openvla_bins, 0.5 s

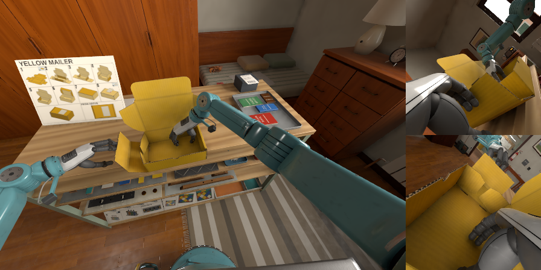R -83 32 637, -1 66 75, -99 9 -9, 49, tips 12 16 124, 21 80 126, 3 79 126. L -334 78 529, 50 18 85, -56 81 17, 45, tips 16 -16 124, 21 -75 125, 4 -77 125. Base. Head -4 48. Camera 1332, 0 -67 -74

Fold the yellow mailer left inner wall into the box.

128 128 128 128 128 128 136 131 126 128 128 128 128 128 128 128 165 104 120 126 147 154 127 128 128 128 129 125 128 128 128 128 128 128 128 128 128
